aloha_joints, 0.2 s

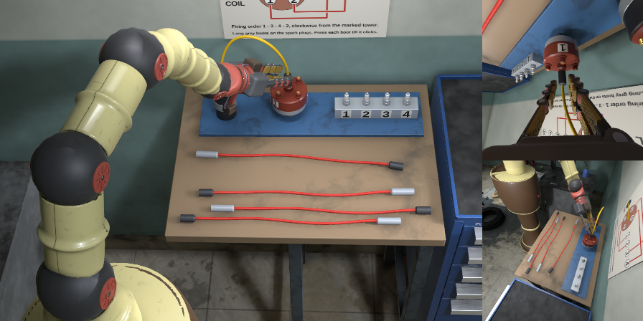R joints 27 23 53 69 -131 24 148, 700 -434 1102, 52 -60 -61, 76 65 1, 27. Torso joints 442. Camera -588 -288 2455, 61 -1 -79, -11 -99 -7
[0.471, 0.406, 0.927, 1.204, -2.283, 0.411, 2.580, 0.20, 0.442]

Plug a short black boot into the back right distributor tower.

[0.479, 0.382, 0.884, 1.272, -2.236, 0.383, 2.473, 0.20, 0.442]
